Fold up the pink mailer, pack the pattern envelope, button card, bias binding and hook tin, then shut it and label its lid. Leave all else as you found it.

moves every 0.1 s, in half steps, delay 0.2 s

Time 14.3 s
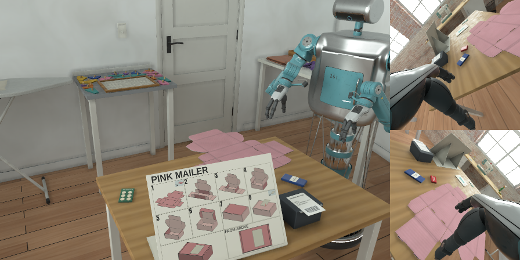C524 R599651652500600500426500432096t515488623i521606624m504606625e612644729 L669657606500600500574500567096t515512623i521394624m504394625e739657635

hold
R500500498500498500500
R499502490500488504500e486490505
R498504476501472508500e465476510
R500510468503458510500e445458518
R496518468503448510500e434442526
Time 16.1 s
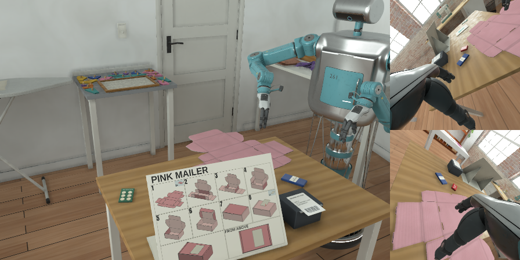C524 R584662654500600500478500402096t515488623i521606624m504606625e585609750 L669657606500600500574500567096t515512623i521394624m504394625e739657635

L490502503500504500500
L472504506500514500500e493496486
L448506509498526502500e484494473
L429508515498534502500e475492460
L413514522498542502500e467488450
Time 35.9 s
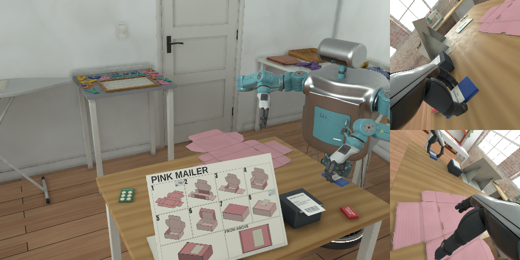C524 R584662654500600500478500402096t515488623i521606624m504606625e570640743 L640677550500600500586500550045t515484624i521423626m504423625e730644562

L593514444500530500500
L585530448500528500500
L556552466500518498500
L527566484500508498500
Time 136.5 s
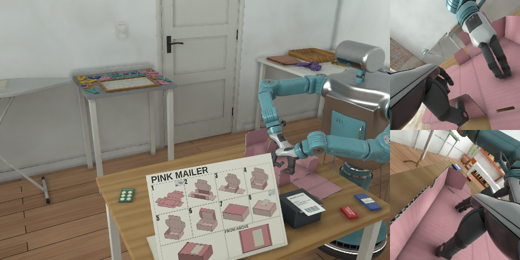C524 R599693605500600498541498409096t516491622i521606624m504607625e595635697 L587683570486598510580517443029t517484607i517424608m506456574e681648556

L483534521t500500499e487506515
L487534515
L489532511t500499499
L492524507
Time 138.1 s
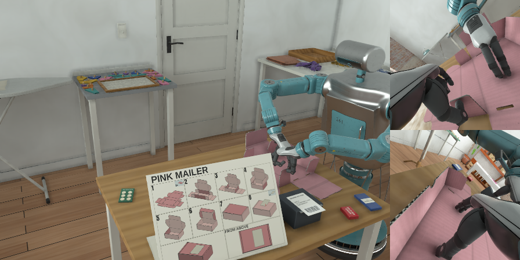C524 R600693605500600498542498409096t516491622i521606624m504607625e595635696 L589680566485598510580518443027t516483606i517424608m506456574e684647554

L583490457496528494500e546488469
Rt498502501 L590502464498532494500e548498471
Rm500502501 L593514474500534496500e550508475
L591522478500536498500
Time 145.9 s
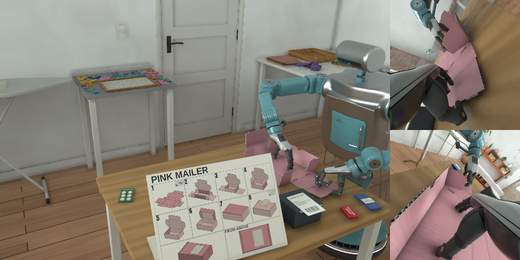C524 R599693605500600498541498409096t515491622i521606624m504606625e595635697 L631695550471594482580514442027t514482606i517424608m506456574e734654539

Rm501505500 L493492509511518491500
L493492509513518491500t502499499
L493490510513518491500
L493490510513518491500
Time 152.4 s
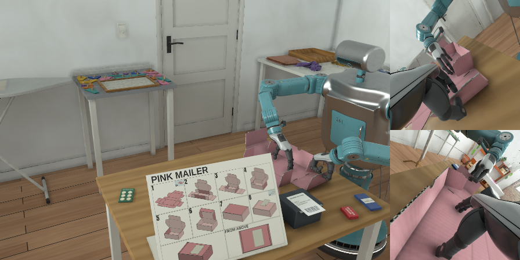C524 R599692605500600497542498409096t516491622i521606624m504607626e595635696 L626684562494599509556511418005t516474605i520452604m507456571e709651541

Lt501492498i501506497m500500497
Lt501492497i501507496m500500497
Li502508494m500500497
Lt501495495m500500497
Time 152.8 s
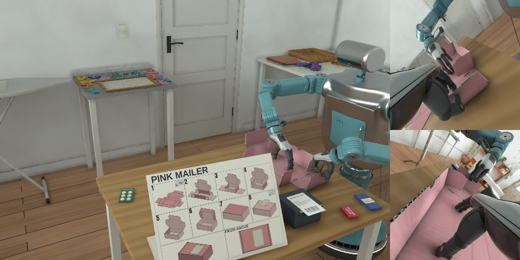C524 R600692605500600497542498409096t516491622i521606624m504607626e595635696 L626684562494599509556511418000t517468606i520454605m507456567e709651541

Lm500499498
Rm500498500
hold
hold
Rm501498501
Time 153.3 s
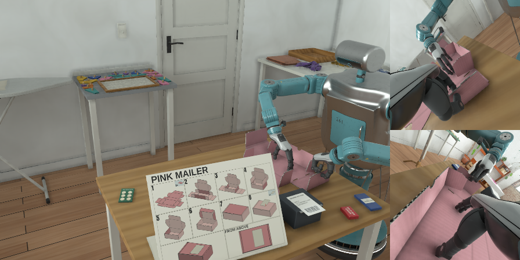C524 R600693604500600498542498409096t516491622i521606624m504607625e595635696 L626684562494599509556511418000t518466607i520453606m507456563e709651541

hold
L498500500
Rm501498502 L498490500
L498478502
L494466506
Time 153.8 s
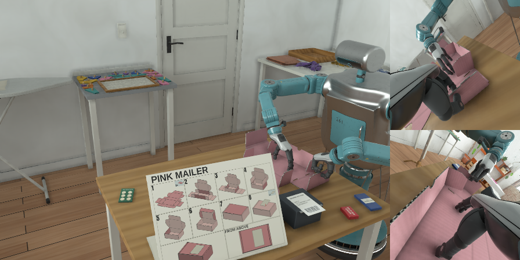C524 R600693604500600498542498409096t516491622i521606624m504607625e595635696 L626684562494599509556511418000t517467607i520453606m507455563e709651541

L491458511
L485454517
L481456523
L478460529t500496496m500499499
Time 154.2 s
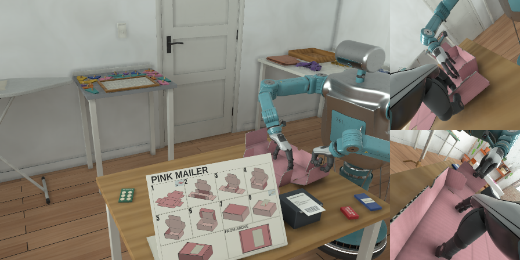C524 R599693604500600498542498409096t516491622i521606624m504607625e595635696 L625676563494599509556511418000t517467607i520453606m507455563e707648541

L478468529
L480478527
L483486521i503511491
L489492513
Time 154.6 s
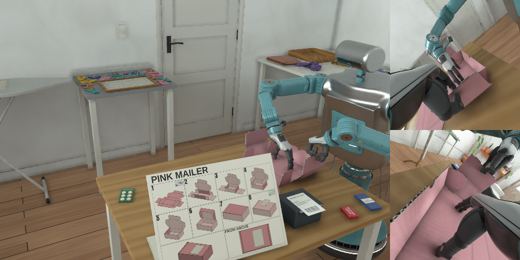C524 R599693604500600498542498409096t516491622i521606624m504607625e595635696 L621668570494599508556510418000t517467607i520452607m507455563e702645542

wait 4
Rm500497501
R504518504 L502500500 B501500500
R510518507 L506500504 B504500500
R515518511 L510500507 B507500500
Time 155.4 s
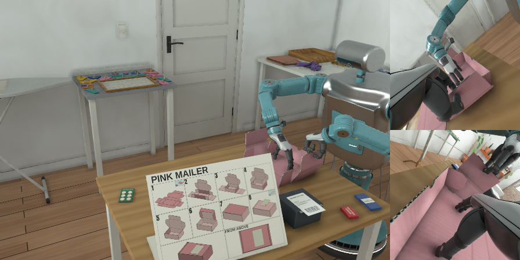C524 R599693604500600498542498409096t516491622i521606624m504607625e595635696 L619667572494599508556510418000t517467607i520452607m507454563e700644543

R517518513m500498501e498494502 L514500507 B508500500
R515518511e500494500 L512500505t499497497 B507500500
Re500498498 L506500504 B505500500
R504518506
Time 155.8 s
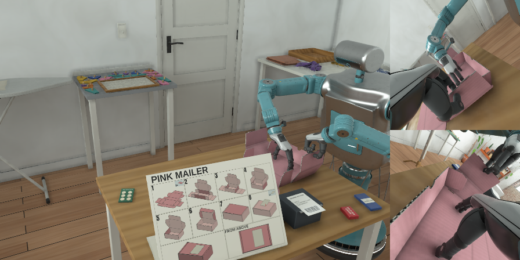C524 R600693604500600498542498409096t516491622i521606624m504606625e592634696 L619667572494599508556510418000t517467607i520452607m507454563e700645541

hold
L498500498
Li503512490
hold
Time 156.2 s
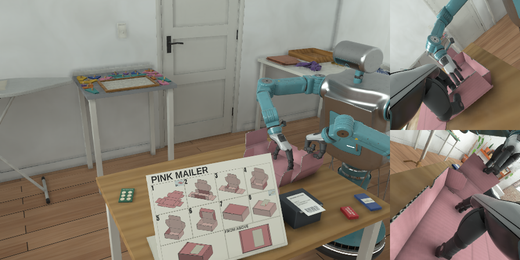C524 R600693604500600498542498409096t516491622i521606624m504606625e591633696 L619667572494599508556510418000t517467607i520453607m507454562e699645540

hold
R498502500500500500500
Rm501498501
R500502498
R502508500504500500500m501499501
R502516504506500500500 L500500502
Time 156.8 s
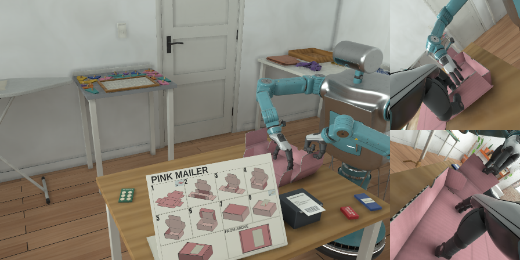C524 R599692604500600497542497409096t517491622i521606624m504605626e591633697 L619667572494599508556510418000t517467607i520453607m507454562e699645540

R502520506t499500500m500501500
R502522506t499497500
Rm500501500
R500520506506498500500t499497500
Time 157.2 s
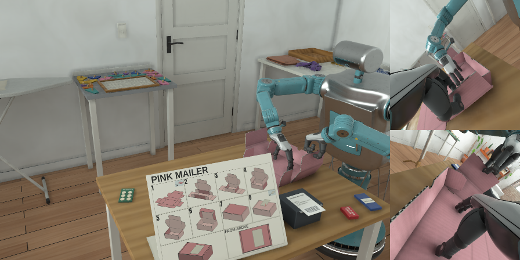C524 R599692604500600497541498409096t516492623i521606624m504605626e591633696 L619667572494599508556510418000t517467607i520453607m507454562e699645540

Rt499498500m500502501
Rt499500500m501502501
hold
Rt500501500m501502501 Lt498497498i503511490
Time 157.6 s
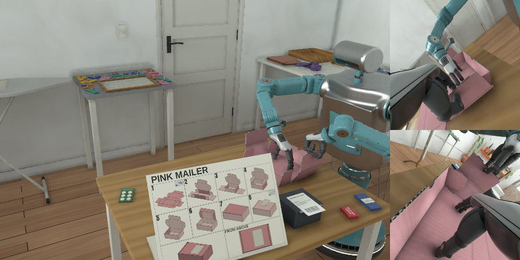C524 R600693604500600498542498409096t516490623i521606624m504605625e591633696 L619667572494599508556510418000t517467607i520453607m507454562e699645540

L500504500t499499499i501506495
Rt500502500 Lt500501500i500500501
R502520504m501502500 L500502500i500499501
Lt501502500i500498501
Lt501502500i500498500
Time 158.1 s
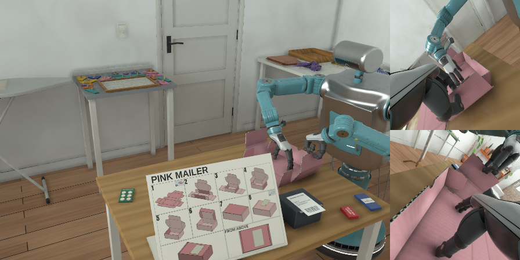C524 R599693604500600498542498409096t516491623i521606624m504606625e591633697 L619667572494599508556510418000t517468608i520453608m507454562e699645540

Lt500504501i499497500
Lt499508500i498487500m500501505
Lt498514498i497483499m500502507
Lt497520502i497481500m500501508
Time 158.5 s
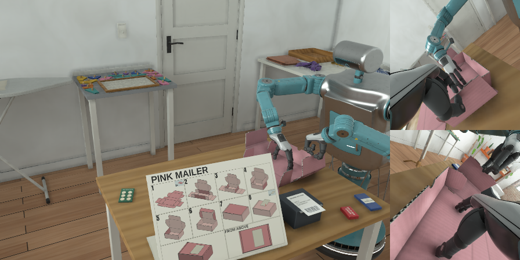C524 R599693605500600498542498409096t516491623i521606624m504607625e591633696 L619667572494599509556511418005t517472608i519449608m507455563e699645540

Lt498518503i498483500m499500506
Rm501502501 Lt499507504m499500505
Lt498500503
L500490498t500497503
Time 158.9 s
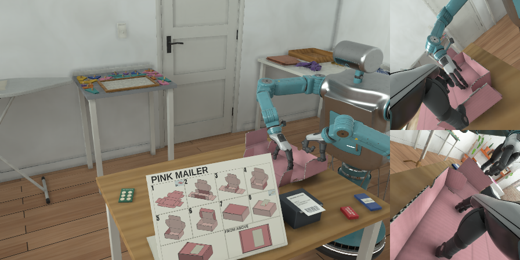C524 R599693605500600498542498409096t516491623i521606624m504607625e591633696 L619667572494599509556511418036t515493610i516427608m506456572e699645540

L500472496t500497503
L481466489498496498500
L455474479494488496500t501498499
L430484470490482493500t501497496
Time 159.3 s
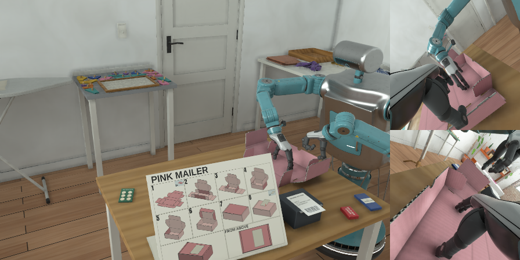C524 R599693605500600498542498409096t516491623i521606624m504606625e591633697 L619663572494599508556510418035t515490614i516423608m506456574e699644540

L415490463490480493500t501497495
L411498464490486495500t501496495
Rm501501501 L414512466492498499500t500496496
L424522473496504500500
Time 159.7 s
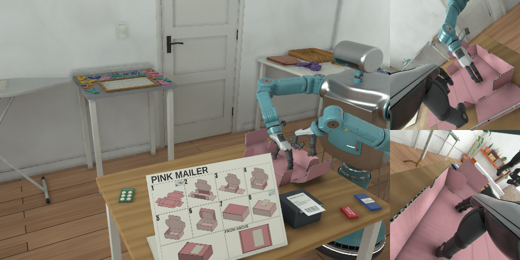C524 R599693605500600498542498409096t516491623i521606624m504607625e591633697 L604660565498600502566503425032t516486610i516423608m506456574e687638545

L443524480498508500500
L465516486
L484508493
hold
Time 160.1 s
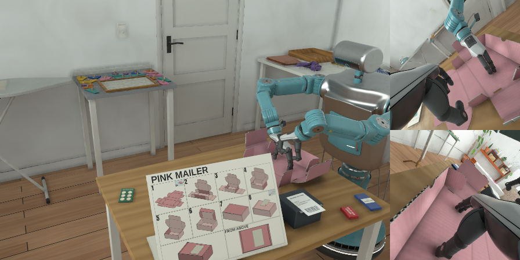C524 R599693605500600498542498409096t516491623i521606624m504606625e591633697 L591663561499600500564500423028t516483607i516423608m506456574e670631559

hold
hold
hold
hold
Rm501501500
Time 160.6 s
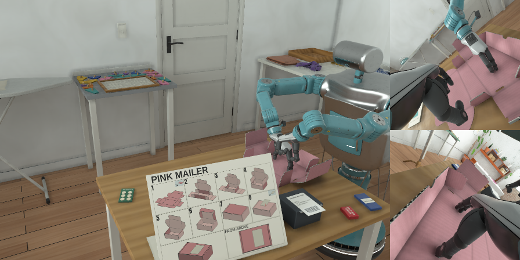C524 R599693605500600497542498409096t516491623i521606624m504606626e591633697 L590664560499600499563500423028t516483607i516423608m506456574e668629562

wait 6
Li500499502m500500501
Lt502504507i500494509m500500510
Lt502513515i501483516m499492530
Lt500522516i502479514m498465546
Lt497524509i504480506m498445539
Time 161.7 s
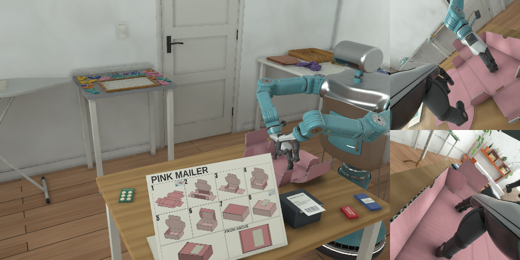C524 R599693605500600498542498409096t516491623i521606624m504606625e591633696 L590664560499600499563500423032t517485611i516419614m506457580e668629562

Lt498517502i505489501m499451521
Li503495500m500468505
Li502498500m501485500
Rm501501501 Lt500501500
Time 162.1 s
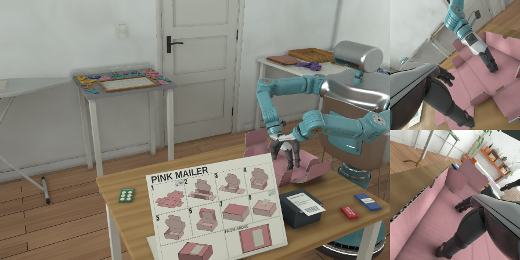C524 R599693605500600498542498409096t516491623i521606624m504606625e591633696 L590664560499600499563500423096t515510623i520395624m504404626e668629562

hold
Lm500499500
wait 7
Rm500501501
hold
L498504498t500499501i500502501m500502500
L498522498500504500500t500493501i500507501m500507500
Rm501501501 L498544498500506500500t500488501i500511501m500512500
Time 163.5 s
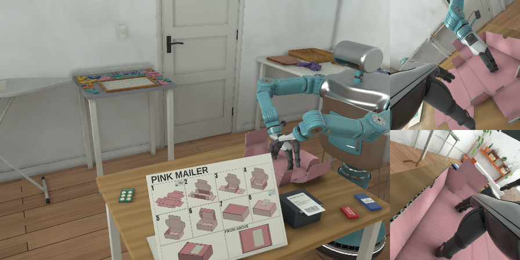C524 R599693605500600498542498409096t516491623i521606624m504606625e591633696 L590664560499600499563500423096t515512623i521394624m504394626e668629562

Rt500502500 L500556498500506500500t500487501i500513500m500511500
L498558498500506500500t500490501i500512500m500512500
L498558498500506500500i500512500m500512500
L498558500500506500500i500512500m500512500
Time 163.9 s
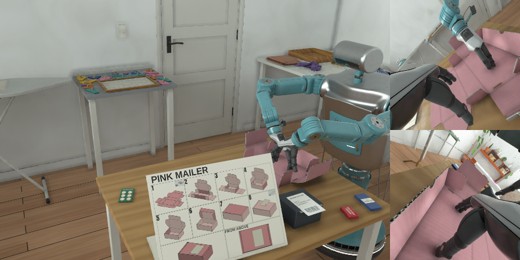C524 R599693605500600498542498409096t516491623i521606624m504606625e591633697 L590671560499600499561500421083t515503624i521406625m504404625e668633562

L498552500500506500500t500499498i500512500m500512500
L498546498500506500500t500494499i500512500m500512500
L500530498t500491500i500512500m500512500
Lt499490500i500505500m500507500
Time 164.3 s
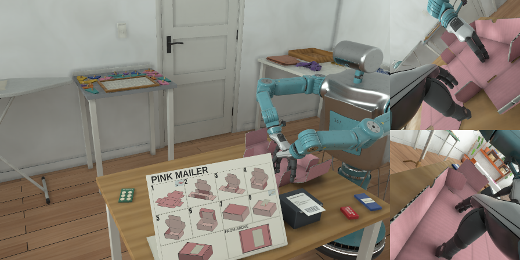C524 R599693605500600497542498409096t516491622i521606624m504607626e591633697 L589683560498600499557500418061t516496625i521421625m504419626e666637565

Lt500489500i500505500m500506500
L498502498t500489500i500502500
Lt500488500
Lt500495499i500504499m500503499
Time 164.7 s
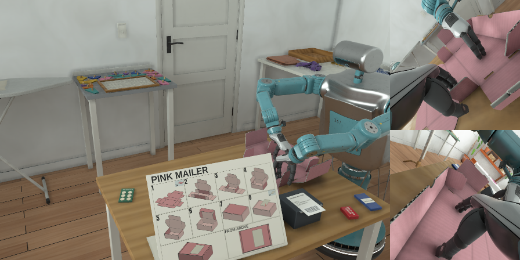C524 R599693605500600497542498409096t516491622i521606624m504607626e591633697 L590686560498600499556500417040t515485625i521431625m505430626e665638566

Rm501500500 Li500501500m500501500
Lt500498500
Lt500499500i500500501m500501500
Lt500496500i500505500m500505500
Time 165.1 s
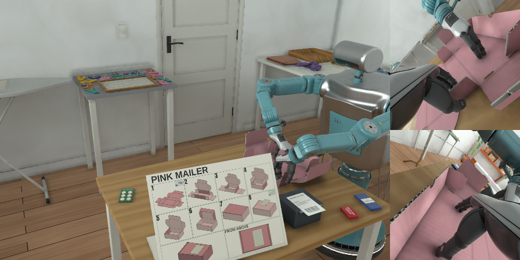C524 R599693605500600497542498409096t516491622i521606624m504607625e591633697 L589686560498600499556500417027t515476624i521434625m505433625e665638566

Lt500495500
Li500506500m500505500
Lt500496500i500505500m500505500
Lt500496500i500505500m500505500
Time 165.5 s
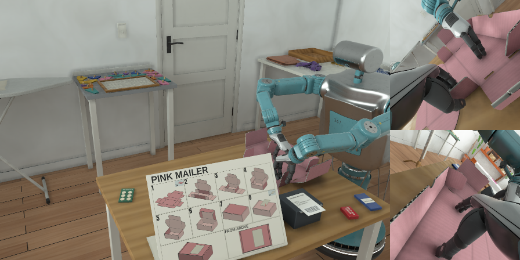C524 R599693605500600498542498409096t516491622i521606624m504607625e591633696 L589686560498600499556500417021t515473624i521437625m505437625e665638566

Lt500496500i500506500m500505500
Rm501499501 Lt499496500i500506500m500505500
Lt499495500i500506500m500505500
Lt500495500m500505500
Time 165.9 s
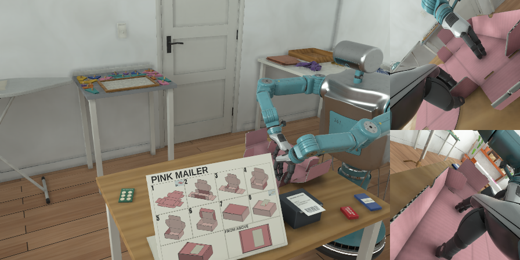C524 R599693605500600498542498409096t516491622i521606624m504607625e591633696 L589686560498600499556500417010t516468624i521443626m505443626e665638566

Lt500495500m500504500
Rm501499502 Lt500497499i499504498m500501499
Lt501488496i499511496m500504498
Lt503478491i498516493m500507496
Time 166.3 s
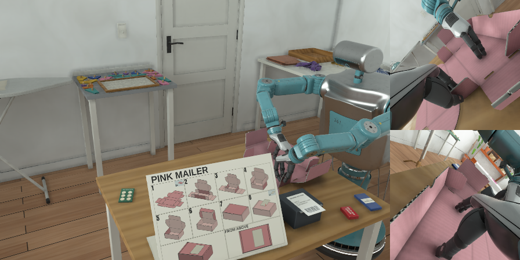C524 R599693605500600498542498409096t516491622i521606624m504607625e591633696 L589686560498600499556500417001t515464625i521448626m505448626e665638566

Lt503474488i498519491m500508495
hold
Lt503473488i496519491m500508496
hold
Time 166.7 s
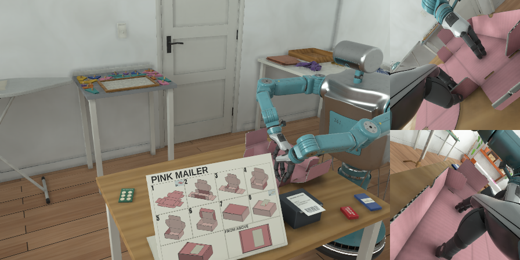C524 R599693605500600497542498409096t516491622i521606624m504607626e591633697 L589686560498600499556500417000t515462624i522450625m504449625e665638566

Lt503474489m501508496
hold
hold
Rm501499500 L502498500
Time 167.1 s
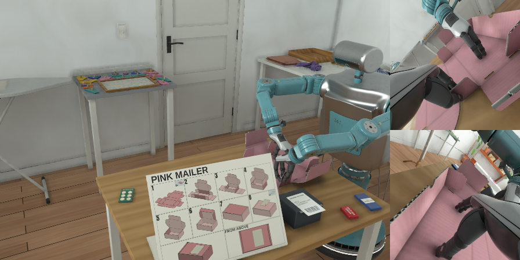C524 R599693605500600497542498409096t516491622i521606624m504607626e591633697 L589686560498600499556500417000t515462624i522450626m504449625e665638566

L504492502496500504500
L508488503491500513500e556528438
L514486507487500519500
L519484511485500523500
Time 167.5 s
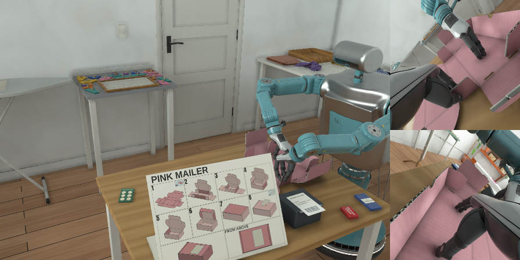C524 R599693604500600498542498409096t516491622i521606624m504607625e591633696 L590685560496600497556500417000t515462624i522450626m504449625e668640563

L519482515484500527500
L521482517484502527500
L523482517484502527500
Rm498497502 L523482519482500527500
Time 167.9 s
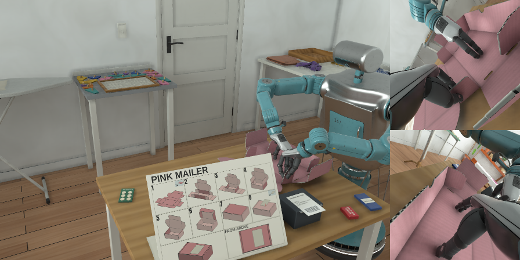C524 R600693604500600498542498409096t515491622i521606624m506607625e591633696 L593683562479597485556499417000t515462624i522450626m504449625e682646550

L523484521482500527500
Rm497497502 L525490520482502527500
L527496520482502527500
L529498522487502519500e545506483
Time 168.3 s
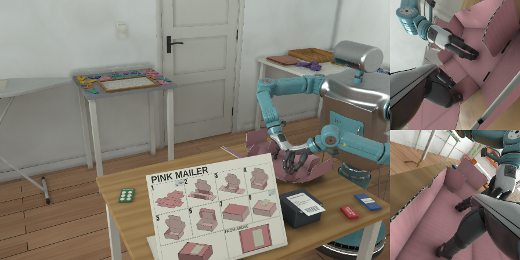C524 R600692604500600498543498410096t515491622i521606624m506608625e591633696 L598680565460587472557500418000t515462624i522450626m504450625e695650543

Rm496496501 L530498524e531500488
Rt501501500 L526502522e520502495
L523508521502500500500e516504497
Rm496495502 L521512519i497520490m500506497
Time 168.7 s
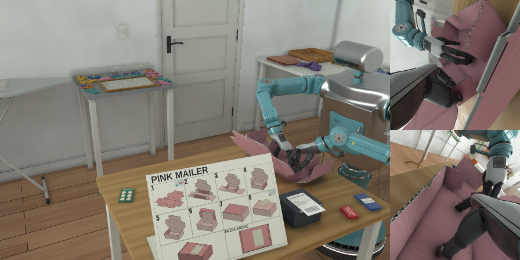C524 R600693604500600498543498410096t515491622i521606624m506608625e591633696 L603679569450579466556500417000t515462624i522450626m504450624e704652540

Rm496494502 L519516517
Rm496494502 L515516513
L511516509
Rm496493502
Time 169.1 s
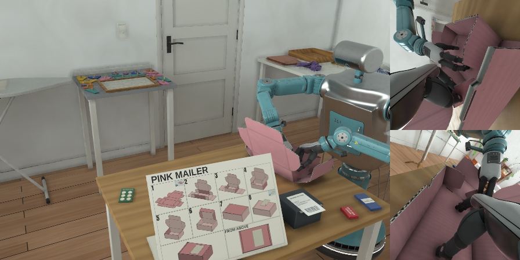C524 R600693604500600498543498410096t515491622i521606624m505608625e591633696 L607680571449579466556501417000t513462624i521450625m503450624e708653539

Lt506473488
Rm496493502
hold
Rm496493502
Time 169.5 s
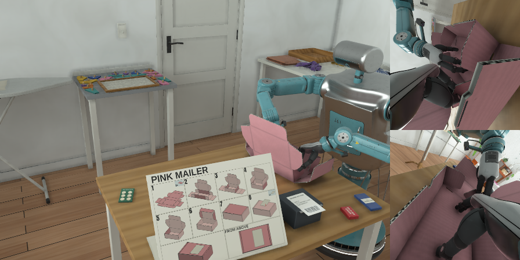C524 R600693604500600498543498410096t515491622i521606624m504608625e591633696 L608681572449579466556501417000t513462624i520450625m503450624e708653539

Rt502501501m496492502
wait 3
Rm497493501 Lm501505498
hold
hold
Rt502502500
Rm498493501
L502514504
Rm499493502 L507516508
L509516507
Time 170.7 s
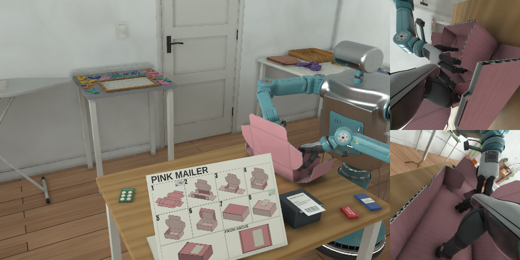C524 R600693604500600498543498410096t516491622i521606624m503606625e591633696 L608681572449579466556501417000t513462624i520450626m504450624e708653539

hold
Rm499493502 L502514504
hold
hold
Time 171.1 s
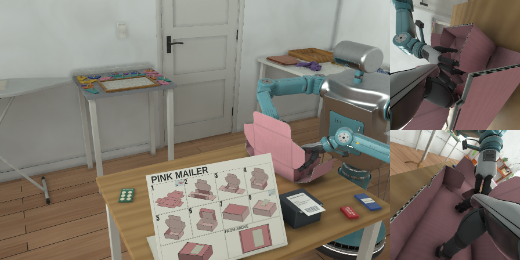C524 R600693604500600498543498410096t516491622i521606624m503606625e591633696 L609681573449579466556501417000t513462624i520450626m504450624e709653539

Rm500493502
hold
hold
Lt507473487m501505498
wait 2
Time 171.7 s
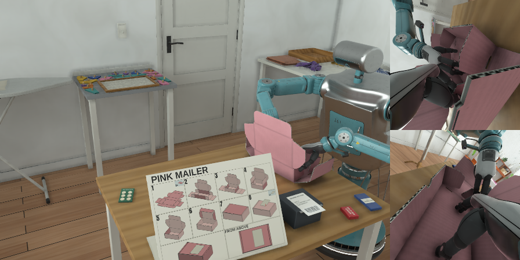C524 R600693604500600498543498410096t516491622i521606624m504606625e591633696 L609681573449579466556501417000t513462624i520450626m504450624e709653539

hold
Rt500501500
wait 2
L502514504
L507518508
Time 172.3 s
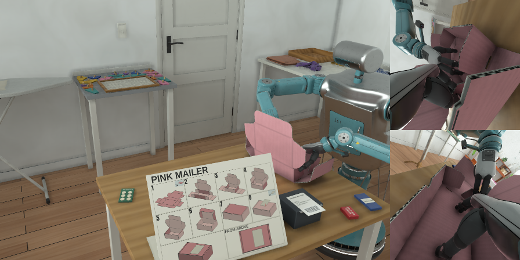C524 R600693604500600498543498410096t516491622i521606624m504606625e591633696 L609681573449579466556501417000t514461624i521449626m504450625e709653539

hold
Rt500502500
hold
hold
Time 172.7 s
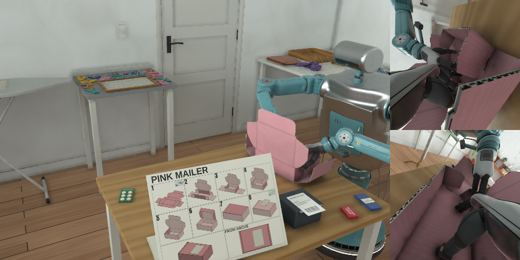C524 R600693604500600498542498409096t516491622i521606624m504606625e591633696 L610682574449579466556501417000t514461624i521449626m504450625e710654539

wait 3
Rt499502500
Rm500492501
hold
hold
Rt499502501
hold
Lt506474488i498522489m500505498
Rm500492502
